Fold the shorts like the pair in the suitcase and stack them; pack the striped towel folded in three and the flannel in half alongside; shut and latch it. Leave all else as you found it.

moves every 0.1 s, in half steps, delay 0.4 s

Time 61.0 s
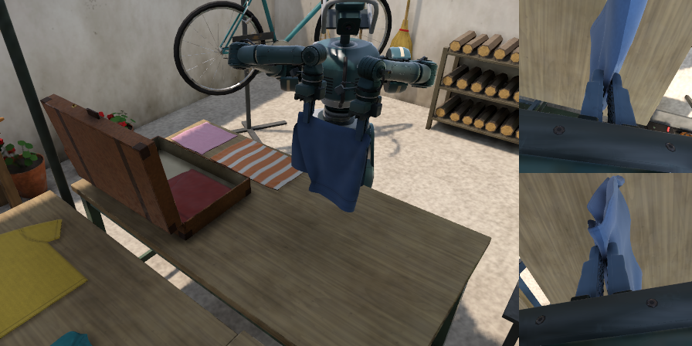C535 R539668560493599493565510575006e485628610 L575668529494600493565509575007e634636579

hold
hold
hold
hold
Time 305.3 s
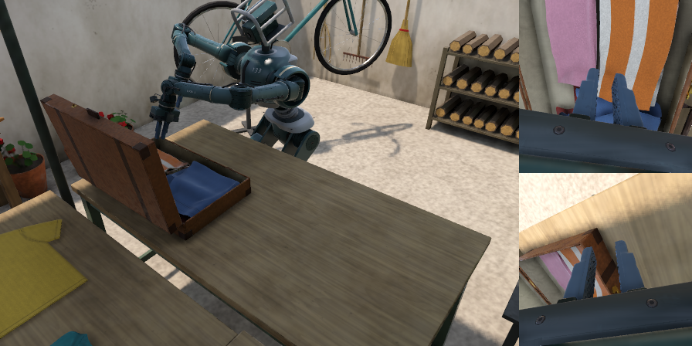C535 R400717700466590474572543555024e403657788 L394721633469592476573539556017e482671619

L519468452491496511503
L522466451491496511500
L522466451491496511500e540484478
L521462446490496513500e542484479
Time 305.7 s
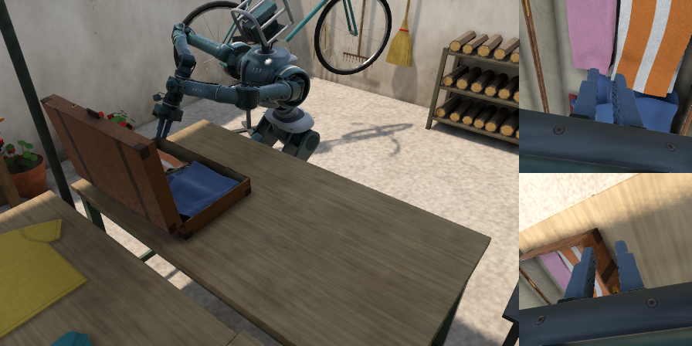C535 R400717700466590474572543555024e403657788 L398715624464588469569548555017e488669614

L521460442488496512500e544488480
L523458438487494514500e543488482
L524456436487494514503
L523452432487494516500
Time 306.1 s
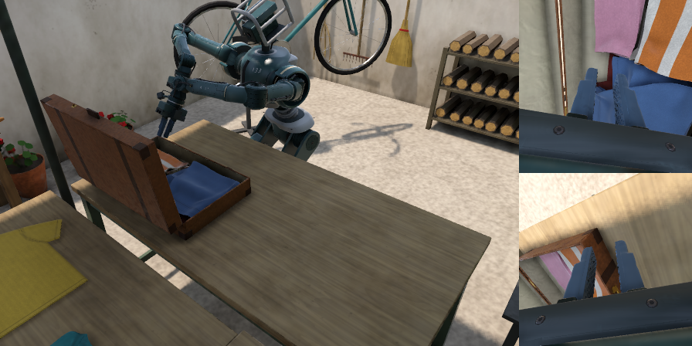C535 R400717700466590474572543555024e403657788 L403707613457582462563557553020e496666609

L524450430487496516500
L523448427487494516500
L523446427485494515500
L524444425484496517500
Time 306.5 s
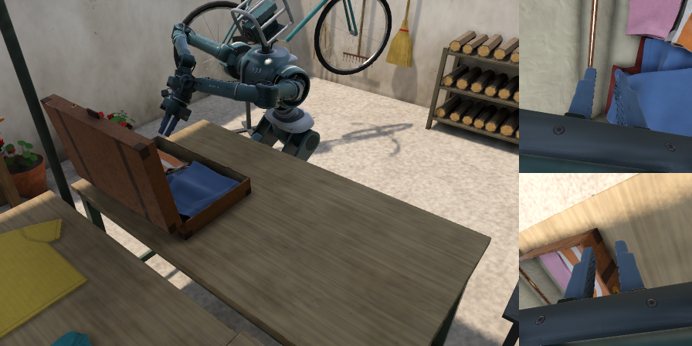C535 R400717700466590474572543555024e403657788 L408698600450573453554568549023e506664605

L526438424481496518503
L530432421481496518500e544494493
L532428422482496516503
L534428421482496516500
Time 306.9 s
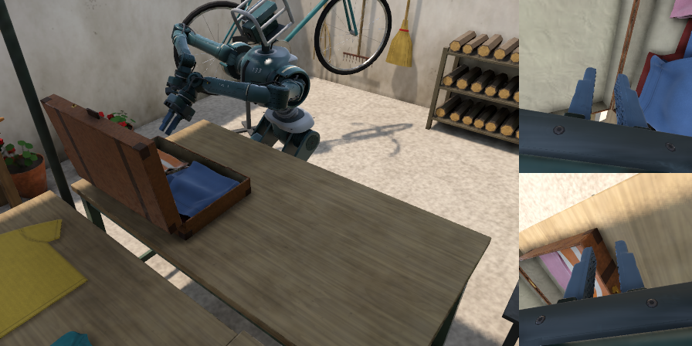C535 R400717700466590474572543555024e403657788 L412688586445563445545578544023e516664602

L532432422482496516500
L526436426482496516500
L521440431482496516500
L512450438483496514500
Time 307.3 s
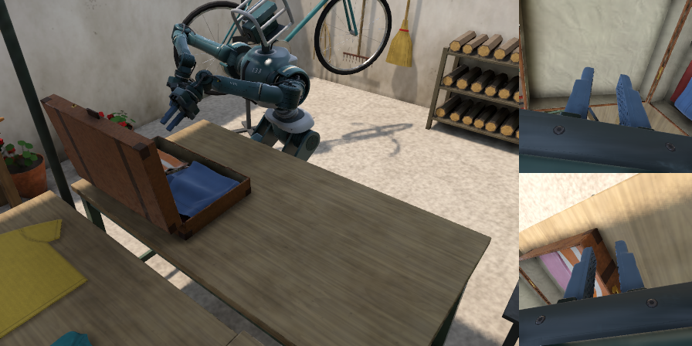C535 R400717701466590474572543555024e403658788 L419672567439546435532589533027e525663600

L505458443485496513503
L496468450485496513500e493498501
L490478454485498513500
L481488459490498509500
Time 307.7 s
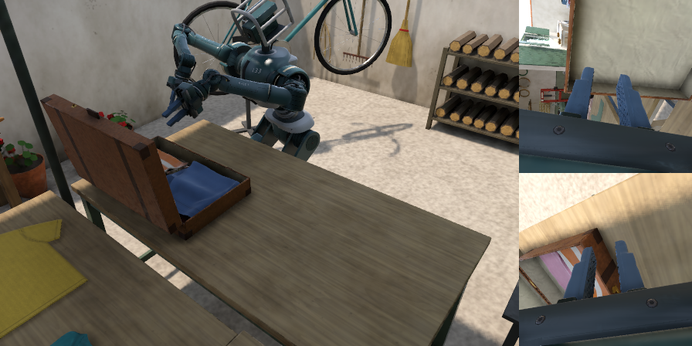C535 R400717700466590474572543554024e403658788 L424658552437530429520596522027e531664599

L475496463495498507500
L470500463
L469504460
L466510459498500499500
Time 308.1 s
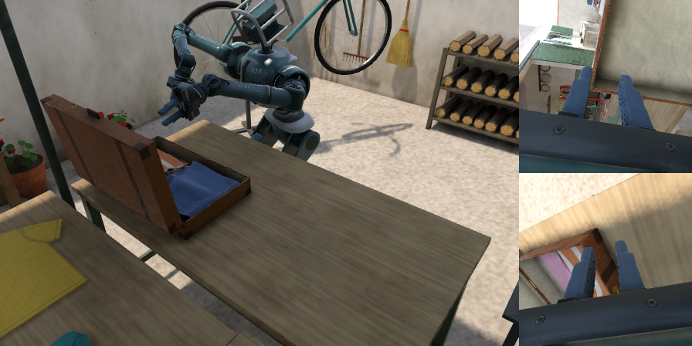C535 R400717700466590474572543554024e403658788 L423652541436516425511599512030e529664599

L466510463
L479508478
L494502493
hold
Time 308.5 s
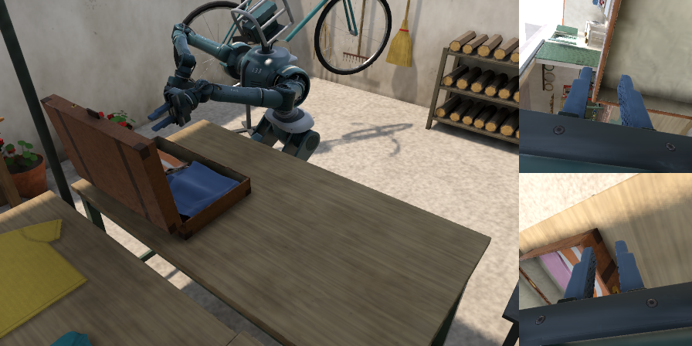C535 R400717700466590474572543555024e403658788 L416652532436514424509599511030e521665600

hold
L483502479500500500497
L467504460
L461504459
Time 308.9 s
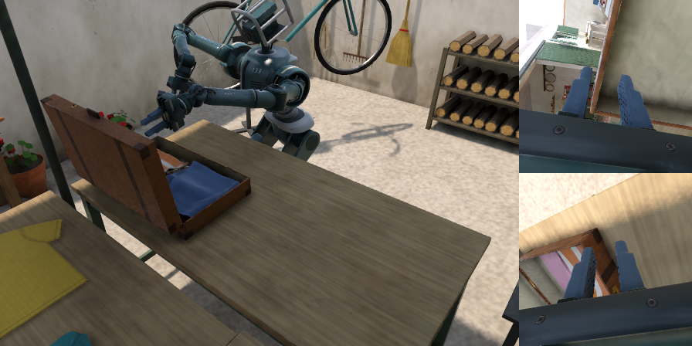C535 R400717700466590474572543555024e403658788 L413654528436514424509599510030e514666602

L471500468500500500496
L481498479
L490502487500500500496
hold
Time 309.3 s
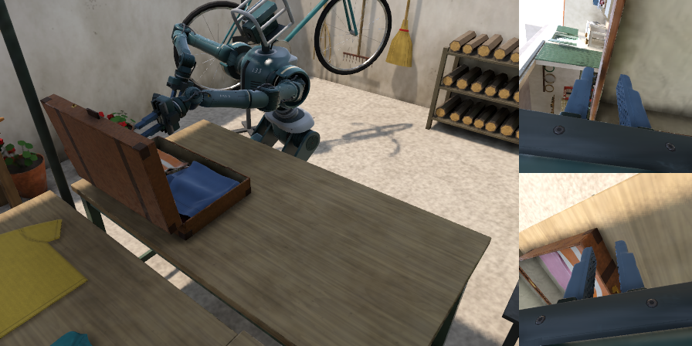C535 R400717700466590474572543555024e403658788 L408655523436514424509599511027e507666604

hold
hold
L498500499500500500496
hold
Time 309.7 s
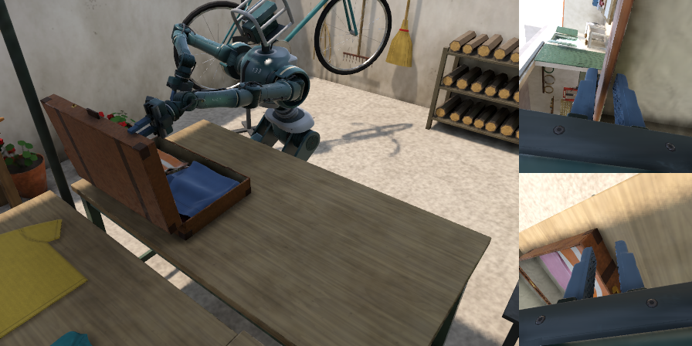C535 R400717700466590474572543554024e403658788 L405655519436514424509599511019e490667613

L500500500500500500496
L500500500
L500500500500500500497
hold
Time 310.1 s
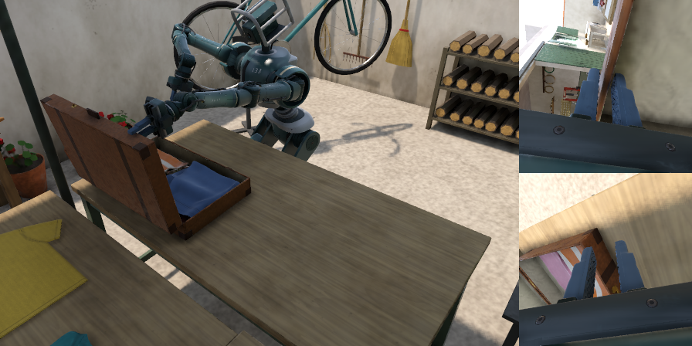C535 R400717700466590474572543555024e403658788 L405655519436514424509599510015e489667614

L500502500500500500497
hold
hold
hold
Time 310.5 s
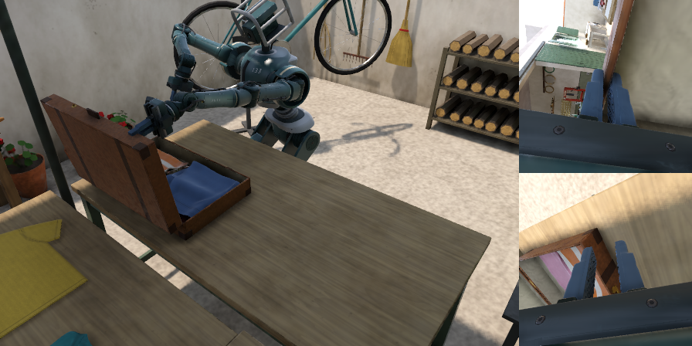C535 R400717700466590474572543555024e403658788 L405655519436514424509599510007e489667615

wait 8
L503490503497500501500
L509496510497500503500e571490452
L513496516494500504500
L517498521494500504500
L520498524491500505500
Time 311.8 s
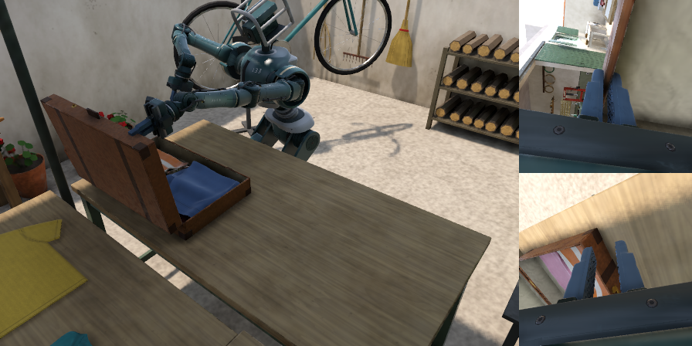C535 R400717700466590474572543555024e403658788 L405655519436514424509599511007e489667615

L523498527491500507500
L523500527491502507500
L525500528491502507500
L526502531491502507500
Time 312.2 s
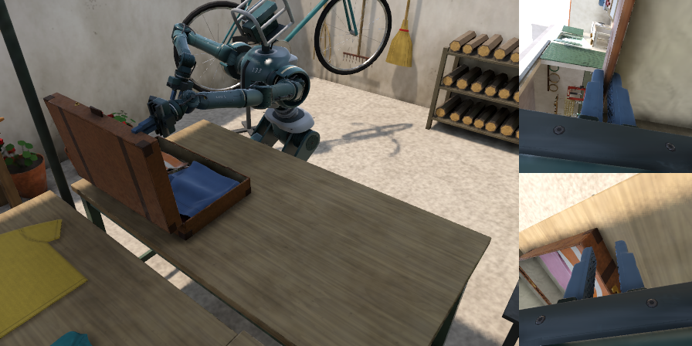C535 R400717700466590474572543555024e403657788 L407654522436509424506600508007e502665606

L527502534488502508500
L529504534488502508500
L530506537488502508500e553520488
L532506538487502510500e546518490
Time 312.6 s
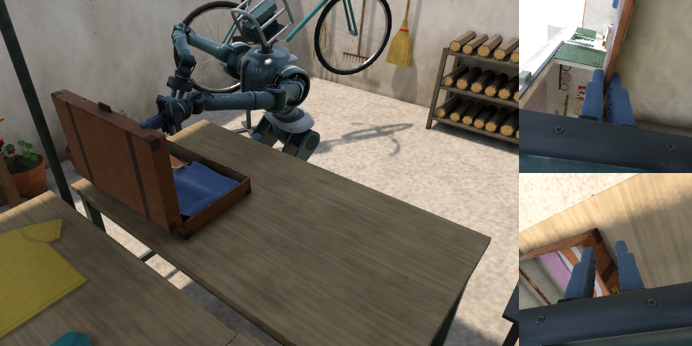C535 R400717700466590474572543555024e403657788 L412653528436500423500600501007e515666601

L533508540487502510500
L533510540487502510500
L533512540485502509500
L533514540485502509500
